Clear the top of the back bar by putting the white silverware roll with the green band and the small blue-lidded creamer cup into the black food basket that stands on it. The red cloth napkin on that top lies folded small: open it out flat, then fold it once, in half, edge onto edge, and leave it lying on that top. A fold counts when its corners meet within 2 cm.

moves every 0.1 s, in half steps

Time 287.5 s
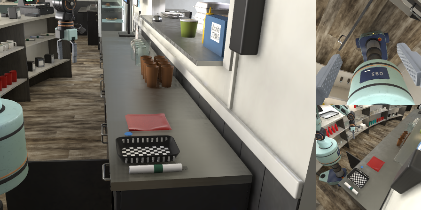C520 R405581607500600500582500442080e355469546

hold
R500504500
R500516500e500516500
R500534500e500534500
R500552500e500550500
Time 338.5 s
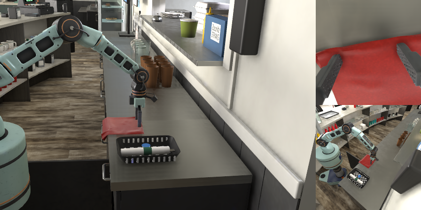C520 R484658622500600500518500402080e412546590

R576504526
R570504524
R559504519
R538504512
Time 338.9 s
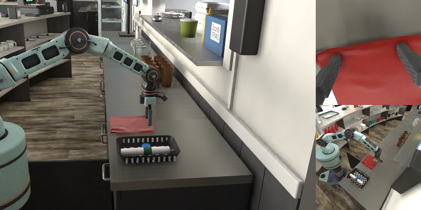C520 R496658627500600500518500402080e418558590

hold
hold
R502504501
hold
hold
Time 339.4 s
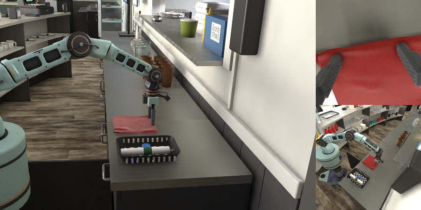C520 R498658627500600500518500402080e420561590

R498484499
R492464499500498500500
R481450494500486500500
R465446489500470500500
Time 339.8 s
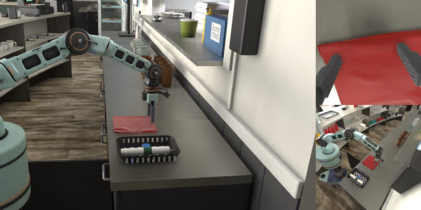C520 R497653627500600500522500402080e419557589

R451462483500448500500
R441478476500432500500
R433490473500424500500
R433494473500422500500
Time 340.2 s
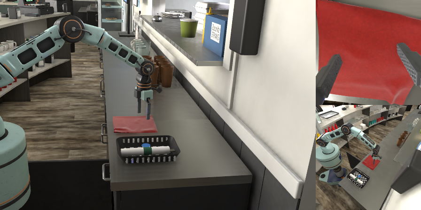C520 R487649623500600500556500417080e414545586

R441500476500426500500e476448479
R452508481499434502500
R465528485499454502500
R475544491
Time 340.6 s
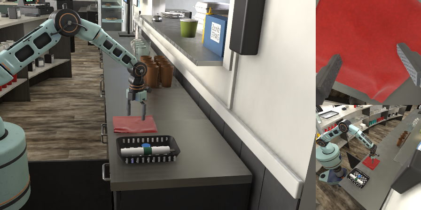C520 R479651620500600500581500442080e411538583

R485550494
R493544497
R498528499
hold
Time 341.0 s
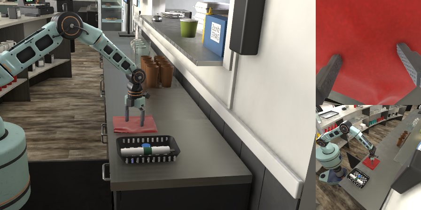C520 R478658620499600500582500443080e412540584

hold
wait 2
R499504502500502500500
R496504514500514500500
R494504530500530500500
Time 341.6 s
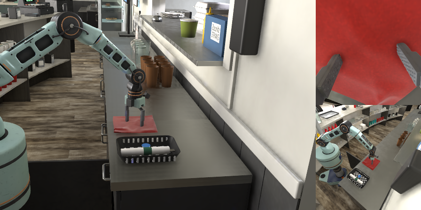C520 R478658620500600500581500442080e412541584

R490504548500548500500
R488504558500558500500
R485504563502564501500
R487504566503566499500
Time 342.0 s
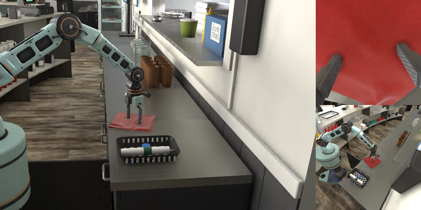C520 R477658628500600500561500421080e409543590

R487504566500566500500
R486504568500566500500
R486504568500566500500
R486504568502566501500
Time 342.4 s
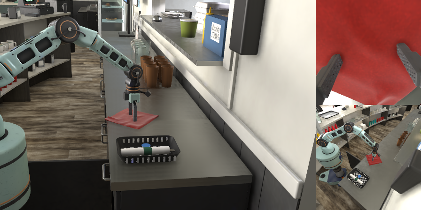C520 R475658639500600500528500404080e405548598

R484504567502566501500
R485504565502568501500
R487504566500568500500
R486504568500566500500
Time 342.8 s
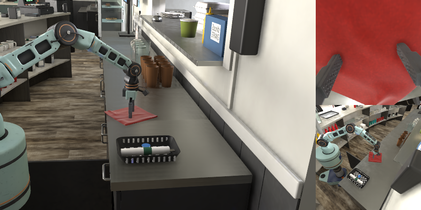C520 R472658650500600500490500400080e401554604

R486504568500566500500
R487504566502564501500
R488504558502558501500
R490504548502548501500
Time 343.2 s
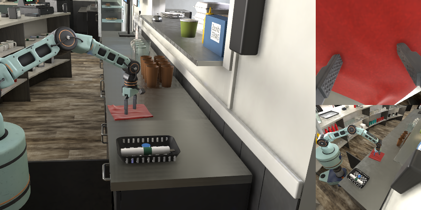C520 R470658660500600500456500410080e399561610

R493504532500532500500
hold
hold
hold
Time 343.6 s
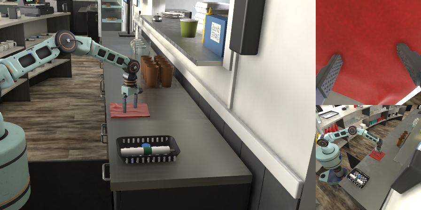C520 R469658664500600499444500417080e399564611

hold
R497480503
R492460508500506500490
R481454524501524498490
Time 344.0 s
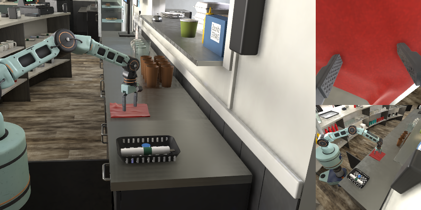C520 R469654665500600499442500418080e398563611

R466462542497548497470
R452482560495570496500
R441496570493582497460
R440504572493584497466
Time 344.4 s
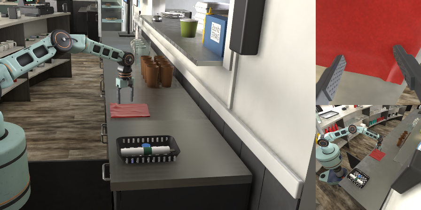C520 R461651674502600496416499446059e393565615

R444504569495578496463
R454504556495564496500
R465502539497548497500
R479502524498528499500
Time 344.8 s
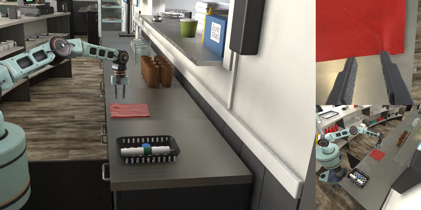C520 R453652683502600493402501479030e389573619

hold
hold
hold
hold
R513510495504500500500
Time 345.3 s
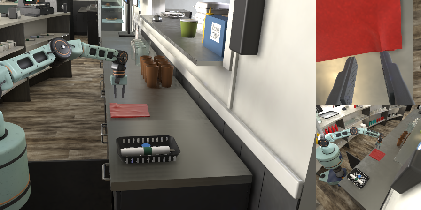C520 R453652684502600493402500482030e390575620

R526520491508500501500
R528536490
R518544493
R508544497
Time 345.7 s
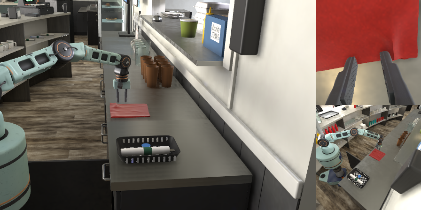C520 R457658683501600496402500482030e392577619

R503532499
R501520498
hold
hold
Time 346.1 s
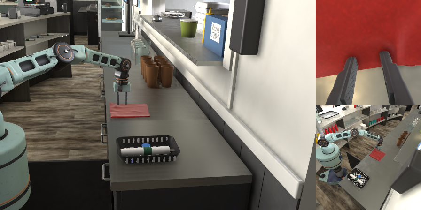C520 R457661683501600496402500482030e393579619

hold
hold
R500504500500500500494
hold
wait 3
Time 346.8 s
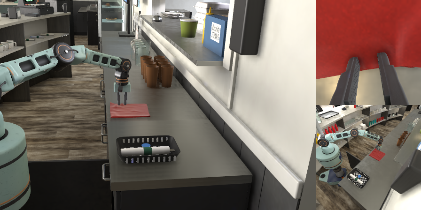C520 R457662683501600496402500482024e393579619

hold
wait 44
R498500499500500500496
R498502499
R500504500500500500490
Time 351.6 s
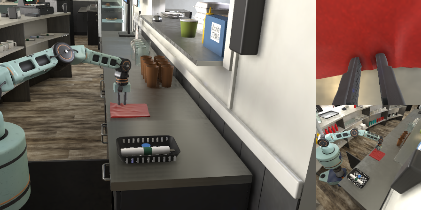C520 R457662683501600496402500482015e393579619

R500504500
R501502498500500500496
R500502500
R500504500500500500497
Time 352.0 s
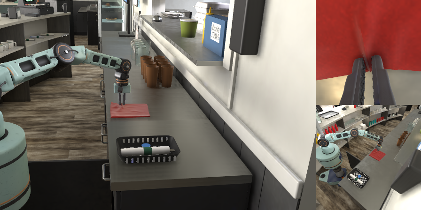C520 R457663683501600496402500482005e393580619

R500504500
R500504500500500500495
hold
R500504500
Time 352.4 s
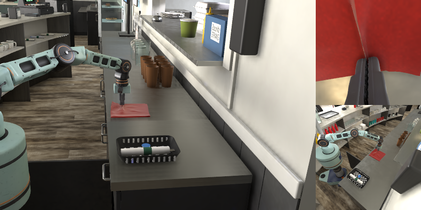C520 R457664683501600496402500482002e393581619

hold
R499506497
hold
hold
hold
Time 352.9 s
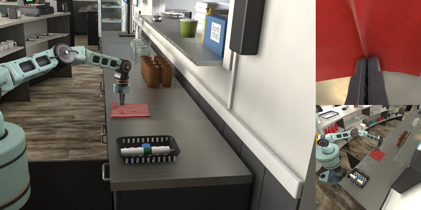C520 R457664683501600496402500482002e393580619

R500486489504500502500
R502466479510500502500
R502436466518500504500e472392490
R502414455523500503500
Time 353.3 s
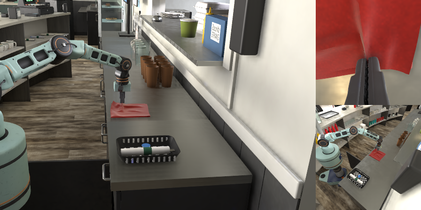C520 R457658679499600503402500482002e391572618

R504404445524500504500
R505404439524500504500
R505408433526500505500
R503414427526500505500
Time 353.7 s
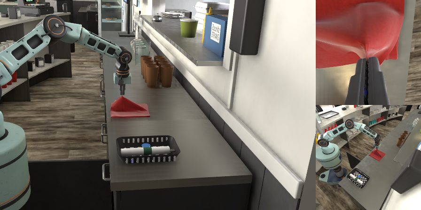C520 R458642669497598518402500482002e388549611

R506420420526500505500
R508426416526500505500
R510432411525500507500
R509440408525500507500
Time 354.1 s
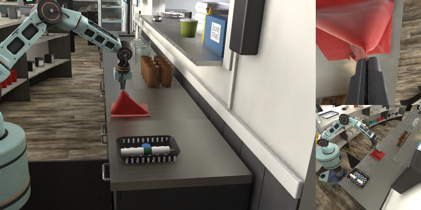C520 R460630655494594532402500482002e389532598

R512450403526500505500
R513460399526500505500
R515472395526500505500
R516482393528500506500
